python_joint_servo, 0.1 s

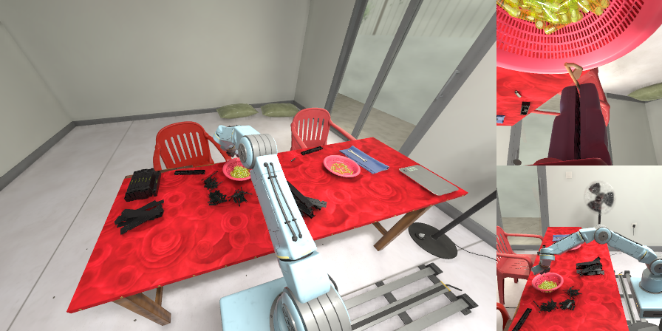R joints -3 55 10 61 -61 68 -122, 771 10 126, 29 -41 -87, 74 66 -7, 1. Torso joints 441. Base. Camera 22 163 678, 74 -21 -63, -27 -96 0
arm.servo_j([-0.052, 0.955, 0.178, 1.062, -1.058, 1.179, -2.134])
arm.gripper.move(0.001)
torso.move(0.441)
base.move(0.000, 0.000, 0.000)

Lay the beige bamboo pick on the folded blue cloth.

arm.servo_j([-0.051, 0.956, 0.178, 1.061, -1.058, 1.180, -2.135])
arm.gripper.move(0.000)
base.move(-0.001, -0.049, 0.000)
